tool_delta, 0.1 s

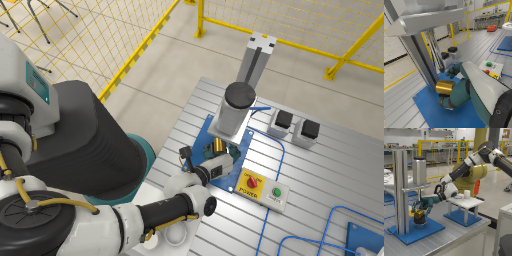R 91 612 221, 10 63 77, 99 -13 -2, 63, tips 15 8 124, 23 86 125, 6 86 125, -10 40 64, -21 40 59. Camera 716, 0 90 43, 100 0 0

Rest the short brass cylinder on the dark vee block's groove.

R493500482500500500501t500500500i500500500m500500500r500500502l500500501
